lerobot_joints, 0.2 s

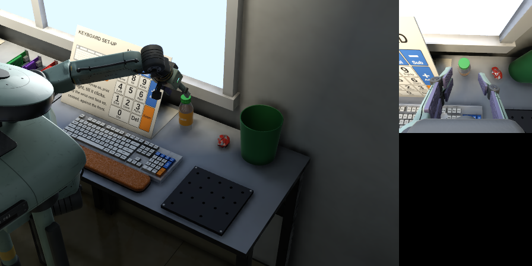R joints -66 105 75 106 -81 -80 -56, 811 107 1004, 55 11 -83, 20 -98 1, 55. Torso joints 619. Base. Camera -333 -977 2169, 57 50 -65, 66 -75 1
{"j1.pos": -65.9, "j2.pos": 104.7, "j3.pos": 75.2, "j4.pos": 106.3, "j5.pos": -80.7, "j6.pos": -79.7, "j7.pos": -55.9, "grip.pos": 46, "t1.pos": 618.7, "forward.pos": 0.0, "left.pos": 0.0, "turn_left.pos": 0.0}

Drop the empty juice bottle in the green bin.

{"j1.pos": -64.7, "j2.pos": 103.6, "j3.pos": 76.8, "j4.pos": 104.3, "j5.pos": -78.7, "j6.pos": -77.5, "j7.pos": -53.5, "grip.pos": 46, "t1.pos": 617.3, "forward.pos": 0.0, "left.pos": 0.0, "turn_left.pos": 0.0}
